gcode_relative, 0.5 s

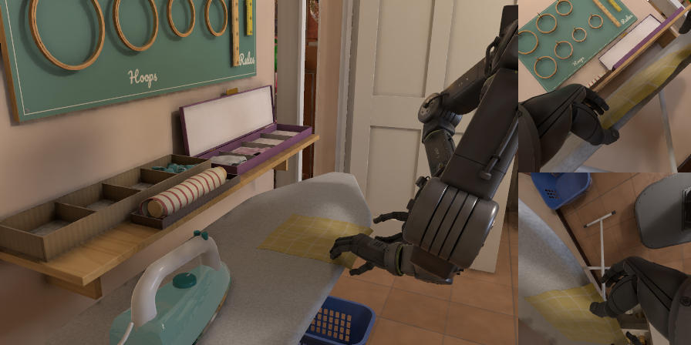R 341 -26 884, 87 47 -15, -14 -7 -99, 37, tips 13 15 105, 18 64 106, 4 64 105, -10 65 102, -23 66 92. L 357 165 882, 65 -12 -75, -74 12 -66, 37, tips 13 -15 105, 17 -64 105, 4 -64 105, -10 -65 103, -23 -66 92. Base. Camera 79 1016 1366, 48 -82 -30, -86 -50 0

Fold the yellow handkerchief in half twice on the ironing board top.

T1 G91 G1 X12.4 Y-0.1 Z0.7 A0.2 B-0.4 C0.0 S37.0
T2 G91 G1 X4.9 Y-0.9 Z1.0 A0.2 B-0.4 C0.0 S36.3
